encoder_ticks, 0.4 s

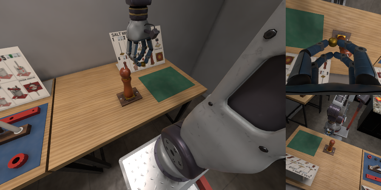R joints 4 -6 119 0 68 -106, 655 -25 261, -1 0 -100, -20 98 0, 20, tips 19 -19 146, 18 17 145, -18 7 142, -18 -8 142. Torso joints 355. Camera 299 153 483, 57 -31 -76, -48 -88 0
2093,1979,3402,2047,2817,845,20,19,-19,146,18,17,145,-18,7,142,-18,-8,142,355

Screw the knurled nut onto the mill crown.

2019,2015,3365,2051,2817,917,5,19,-10,143,18,6,142,-18,7,142,-18,-7,142,355
